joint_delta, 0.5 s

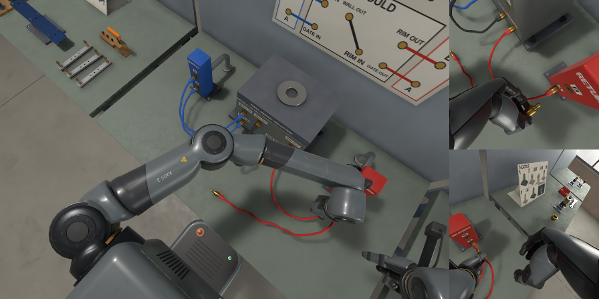R joints 91 111 -73 123 -84 96 -68, 413 -301 324, 4 35 -93, 22 -92 -34, 30, tips 17 23 123, 26 70 124, 6 70 124, -13 40 67. L joints 90 7 -82 58 -90 72 -19, 509 -244 133, 10 -70 -71, -3 -71 70, 11, tips 17 -33 123, 25 -62 124, 6 -60 124, -14 -43 56. Torso joints 716. Base. Camera 250 6 871, 27 21 -94, 62 -78 0

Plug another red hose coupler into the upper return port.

R500501500500500500500501t500500500i500500500m500500500r500500500 L507471511390507496390489t504473489i499515495m500512495r500501501 B500500500
